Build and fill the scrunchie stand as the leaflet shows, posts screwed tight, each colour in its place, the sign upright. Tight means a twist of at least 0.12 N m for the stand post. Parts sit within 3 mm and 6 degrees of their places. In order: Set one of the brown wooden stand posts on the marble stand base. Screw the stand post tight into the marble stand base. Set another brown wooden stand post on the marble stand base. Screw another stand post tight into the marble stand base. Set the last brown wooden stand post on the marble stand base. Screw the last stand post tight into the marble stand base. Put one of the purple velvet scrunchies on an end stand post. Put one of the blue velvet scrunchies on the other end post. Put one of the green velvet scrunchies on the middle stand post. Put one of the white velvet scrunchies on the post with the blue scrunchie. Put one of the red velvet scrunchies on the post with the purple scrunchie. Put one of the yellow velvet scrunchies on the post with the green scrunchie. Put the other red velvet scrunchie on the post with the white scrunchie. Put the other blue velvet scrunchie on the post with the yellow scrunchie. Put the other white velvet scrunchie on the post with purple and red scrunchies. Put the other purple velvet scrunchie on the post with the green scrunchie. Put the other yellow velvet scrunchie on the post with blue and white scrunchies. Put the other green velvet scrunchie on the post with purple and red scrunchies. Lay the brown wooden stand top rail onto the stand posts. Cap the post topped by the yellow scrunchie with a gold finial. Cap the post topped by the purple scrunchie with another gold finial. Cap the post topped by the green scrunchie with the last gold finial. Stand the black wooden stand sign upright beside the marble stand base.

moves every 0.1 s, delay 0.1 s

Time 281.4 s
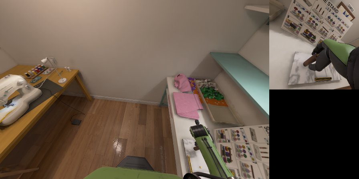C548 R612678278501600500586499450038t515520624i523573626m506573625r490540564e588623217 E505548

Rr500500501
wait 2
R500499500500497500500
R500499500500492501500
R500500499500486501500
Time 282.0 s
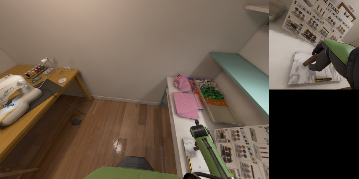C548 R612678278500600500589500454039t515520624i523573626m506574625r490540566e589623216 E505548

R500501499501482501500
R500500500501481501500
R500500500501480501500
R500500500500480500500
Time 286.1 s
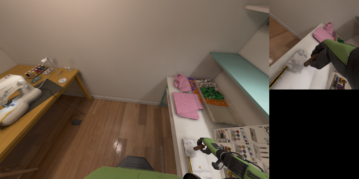C548 R612678278500600502504498600016t516532624i524562625m506563625r490540563e620576205 E505548

Rt502521493
Rt502520493m500490496r500500497
Rt502519493i498490497r500501497
Rt501518494m500491497
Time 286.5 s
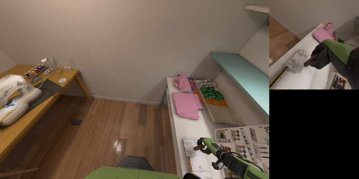C548 R612678278500600502504498600016t515531624i524562625m506563625r490540560e620576205 E505548

Ri499490497r500501498
Rt501517494r500501498
R500499500i499491497
Rt501516495m500492497r500501499
Rr500501499
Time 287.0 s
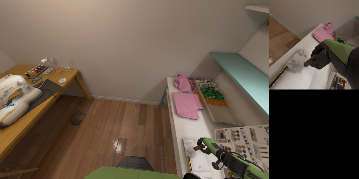C548 R612678278500600502504498600016t515531624i524562625m506563625r490542556e620576205 E505548

hold
Rt501516495i498492498
R500499500500501500500r500501500
R500499500499503500500t501515495
R500500500499506500500
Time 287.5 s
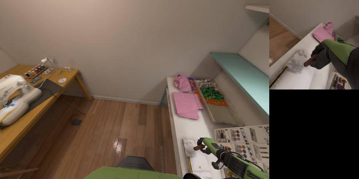C548 R612678278499600501506499600017t515531624i524562626m507563625r490543556e620576205 E505548

R500500500499509500500
R500499500499512500500t502517495i499491497m499491496
R500500500499512500500t502514496i499493498m499492497
R500500500499512500500t503516495i498492497m499491496
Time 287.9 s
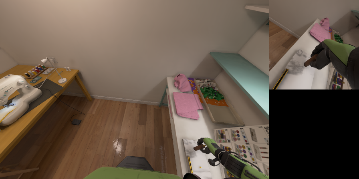C548 R612678278499600500521500598016t514531624i524561625m506563625r490543556e619578203 E505548

R500499500500512500500t504519494i498492497m499491496
R501500500500512500500t506520493i498491497m499490495
R501500499500513499500
R501500499500513499500t507521493i498491497m500490496
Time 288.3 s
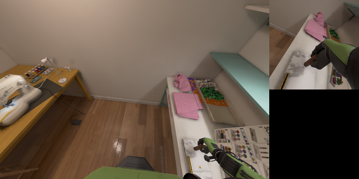C548 R612678278500600500538500592015t513531624i525561625m506562625r490543556e617582201 E505548

R500500499500512500500t507522492i497490496m500489495
R500499500500511500500i497489496
R500499500500509500500
R500499499500505500500
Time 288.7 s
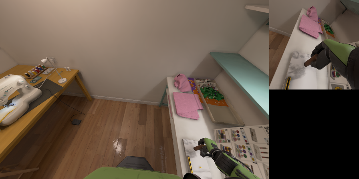C548 R612678278500600501552500586015t512531624i524560625m506563625r490543556e614586199 E505548

Rt509521492
hold
Rt510520493
hold
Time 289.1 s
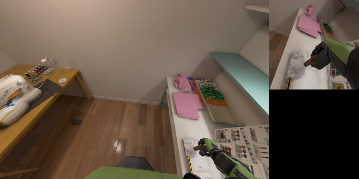C548 R612678278499600501553500585015t512532623i524561625m506563625r490543556e614586199 E505548

R501499500500502500500
R500499500500504500500
R500499499500507500500
R500499499500510500500
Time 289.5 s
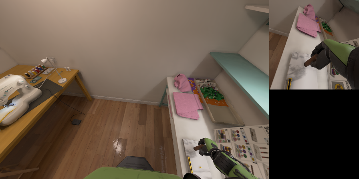C548 R612678278499600501557500582015t513531624i524561625m506563625r490543556e613588198 E505548

R500499499500513499500t511521493
R501499499500513499500
R500499499500513500500
R501499499500513500500t505521492
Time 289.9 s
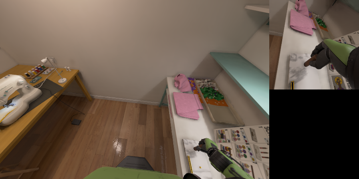C548 R612678279500600501571499571014t521533624i524560625m506563625r490543556e610593197 E505548

R501499499500513500500t500518493
R501499498499513500500t496516494
R501499497499513500500
R501499496499513500500t494514495m500487495
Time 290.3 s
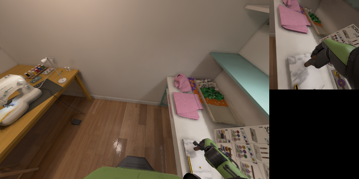C548 R612678279500600501583499557011t523535623i524559625m506564625r490543556e606599196 E505548

R502499496499511500500
R502499496499509500500t494514495i498492497
R501499496500506500500
R501500495t494514495i499494498m499487494
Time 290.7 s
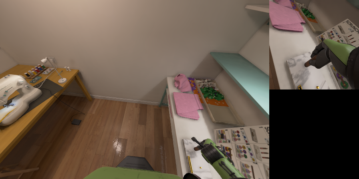C548 R612678279500600501589500546012t520534623i523558624m507564626r490543556e603603197 E505548

hold
Rt494513495i499495498
hold
Rt497506498i499498499m500493497
Rt500501500i500500501m500500501
Rt500499500i500502500m500502500
Rt499497500i500502500m500503500
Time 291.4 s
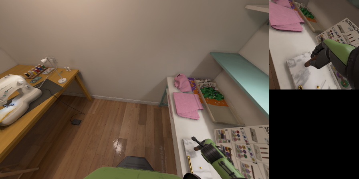C548 R612678279500600501589500545015t521533624i524560625m507565626r490543556e603603197 E505548

Rt499497500i500502499m500503499
Rt497492500i500508499m500507499r500499502
R500500499t496488500i500512499r500499505
Rt496491501i499512500r500499505
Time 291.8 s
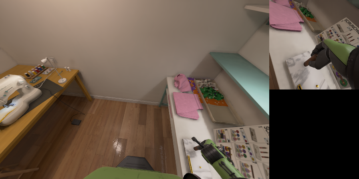C548 R612678278500600501589500545026t519527624i525567625m507570625r490543557e603603197 E505548

Ri499506500r500499505
Rt498499500i499500500r500499505
Ri500498501r500499504
Rr500499503
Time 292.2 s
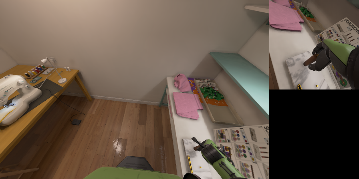C548 R612678278500600501589500545039t516520624i524575625m507573625r490541564e603603197 E505548

R500500500500498500500
R500500500500494500500r500499501
R500500500500489499500
R500500501500484499500
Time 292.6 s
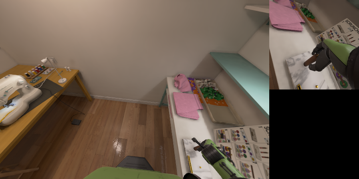C548 R612678278500600501586500550038t515520624i524574626m507573625r490540566e605600197 E505548

R499500501500481499500
R499500500500479500500
R500500500500479500500
R500500500499479500500
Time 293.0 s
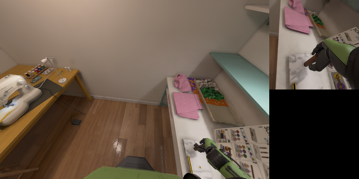C548 R612678278501600501569499573038t515520624i524574626m507573625r490540566e611591197 E505548

R500500500499479500500
R500500500499479500500
R500500500500479500500
R500500500500480500500
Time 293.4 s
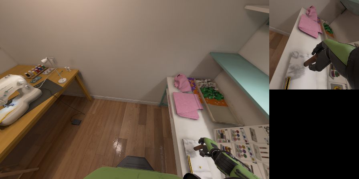C548 R612678278501600500543500590038t515520624i524574626m507573625r490540566e617583201 E505548

R501500500500480500500
R500500500501479500500
R500500500501482500500
R500500499501487500500
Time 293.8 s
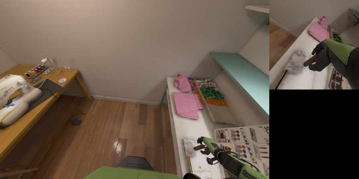C548 R612678278501600501514499599038t515520624i524574626m507573625r490540566e620577204 E505548

R500500499501492500500
hold
R500499500500499500500
hold
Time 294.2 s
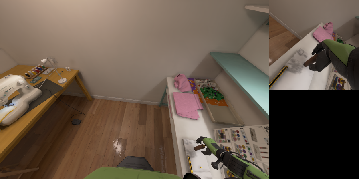C548 R612678278501600502504498600038t515520624i524574626m507573625r490540566e620576205 E505548

hold
R500500500
R501500500
hold
hold
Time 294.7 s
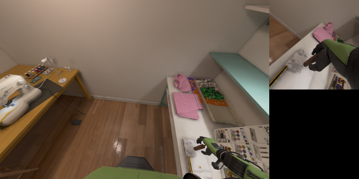C548 R612678278501600501504498600038t515520624i524574626m507573625r490540566e620576205 E505548

hold
Rt500507500i500490499m499492500
Rt500511500i500486499m499489500
Rt500511500i500487499m500489500
Rt500510500i500495500
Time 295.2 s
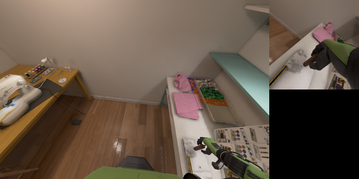C548 R612678278501600502504498600020t515529624i524563625m506564625r490540566e620576205 E505548

Rt500498500i499501500m500496500
Rt500506498i498495499m500497499
Rt502523491i497487495m499489495r500500498
Rt503532487i497482494m499486493r500500497
hold
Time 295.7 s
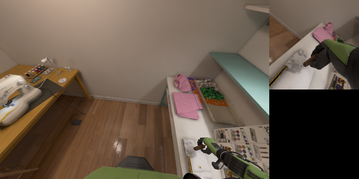C548 R612678278501600502504498600016t515531624i523562625m506561625r490540564e620576205 E505548

Ri498483494m499486494r500500497
Rr500500497
hold
Rt503528489i497484494m501488494r500500497
R500500500500501500500t503526490i496485495m501489495
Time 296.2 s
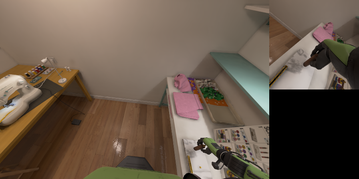C548 R612678278501600502504498600014t515531624i525561625m505560625r490540561e620576205 E505548

R500500500499503500500t502525491i496486495m501490495r500501497
R499500500499506500500t502528489i496485494m499489494
R500500500499509500500t502526490i497485494m499489495r500501498
R500500500499511500500t502523492i497487495m500490496r500501498
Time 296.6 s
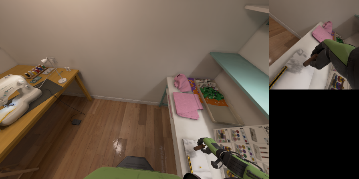C548 R612678278501600501510499599015t514531624i524561625m506561625r490541557e620577204 E505548

R501500500499511500500t504526490i497486495m500489495
R501500500499511500500t506529488i497484494m500487494r500501499
R501500499499511500500t507532486i497483493m499485493r500501500
R501500499500512500500
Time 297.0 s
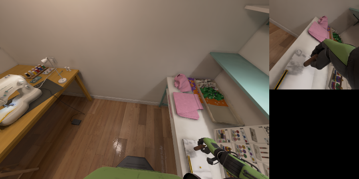C548 R612678278501600500526500597015t512531624i525560625m506561625r490542556e619579203 E505548

R500500499500512500500
R500500499500512500500t509530487
R501499499500511500500
R501499499500510499500t511528488i495485494m501486493
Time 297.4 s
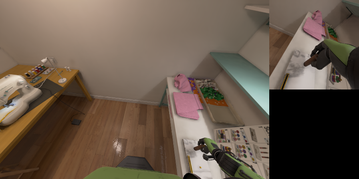C548 R612678278500600500542500591013t510532623i526560625m505561625r490543556e616583200 E505548

R501499500500508499500t512528489
R501499499500505500500t512527489m501487494
Rt513527489
Rt512526490m499488494
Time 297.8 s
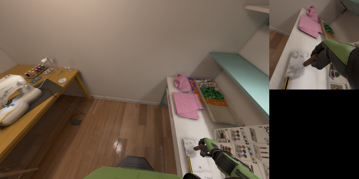C548 R613678278501600500550500587014t511532623i524561625m507560625r490543556e615585200 E505548

hold
Rt512526490i497484494
Rm499489495
Rt513526490
Ri496483493
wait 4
Rt514526489i496482493
hold
hold
hold
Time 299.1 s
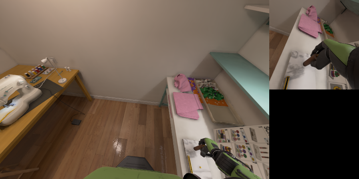C548 R613678278501600500550500587014t513532624i525562625m506559624r490543556e615585200 E505548

R498499500500503500500
R498500500500506500500
R498500500500508500500t515527489m500491496
R497499500500510500500
R497499501500509500500
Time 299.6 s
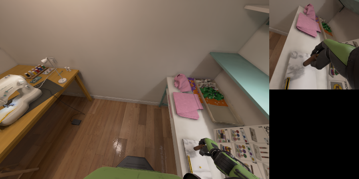C548 R613678278501600500556500583014t513532624i525562625m506559624r490543556e613588199 E505548

R498499501500507500500
hold
R498499501500502500500
hold
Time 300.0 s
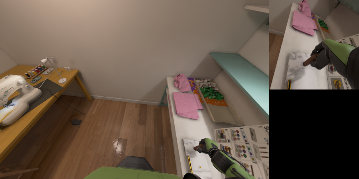C548 R613678278501600500563499578014t513532624i525562625m506559624r490543556e612590198 E505548

hold
R497499501500503500500t516526489i495481492
R497499501500505500500
R497499501501508500500
